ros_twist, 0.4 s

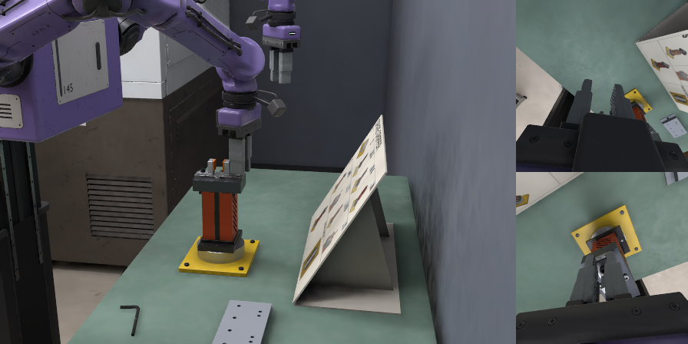R 462 11 205, 0 0 -100, -16 -99 0, 14. L 459 338 331, 0 0 -100, 72 -69 0, 28. Base. Camera 838 -1147 593, -27 91 -31, 96 28 0

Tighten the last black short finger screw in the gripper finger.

right_twist: {linear: {x: -0.006, y: 0.019, z: 0.000}, angular: {x: 0.00, y: 0.00, z: 1.89}}
right_gripper: {position: 0.014}
left_twist: {linear: {x: 0.000, y: 0.000, z: 0.000}, angular: {x: 0.00, y: 0.00, z: 0.00}}
left_gripper: {position: 0.028}
cmd_vel: {linear: {x: 0.000, y: 0.000}, angular: {z: 0.000}}
